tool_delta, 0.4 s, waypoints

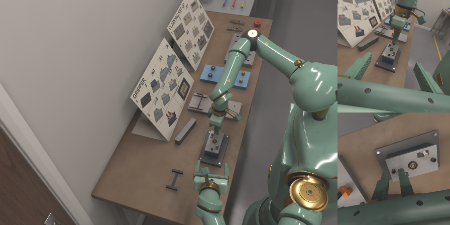R 135 1124 850, -1 100 -1, -40 -1 -92, 22. L 86 1025 610, 15 34 93, 99 1 -16, 90. Base. Camera 1219, -5 76 65, 100 7 0

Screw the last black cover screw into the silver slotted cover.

R500500512500500441500 L500500500 B500500500
